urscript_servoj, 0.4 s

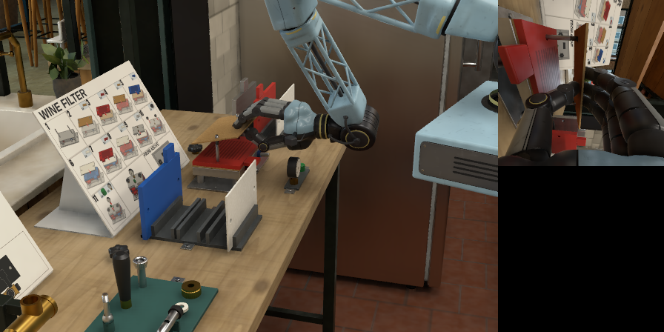R joints -12 69 -30 130 163 110 -158, 713 -48 133, 95 30 -6, 6 2 100, 0, tips 0 -13 175, 30 8 178, 0 8 177, -30 7 178. Torso joints 630. Camera -209 1205 684, 54 -74 -39, -81 -58 -2
servoj([-0.2176, 1.2083, -0.5194, 2.2686, 2.8427, 1.9235, -2.7626])
rq_move(255)
set_thumb([0.000, -0.013, 0.175])
set_index([0.030, 0.008, 0.178])
set_middle([0.000, 0.008, 0.177])
set_ring([-0.030, 0.007, 0.178])
set_torso([0.630])

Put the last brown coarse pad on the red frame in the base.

servoj([-0.2814, 1.1511, -0.5915, 2.2908, 2.7529, 1.6896, -2.7196])
set_thumb([0.000, 0.013, 0.159])
set_index([0.030, -0.009, 0.170])
set_middle([0.000, -0.007, 0.170])
set_ring([-0.030, -0.010, 0.170])
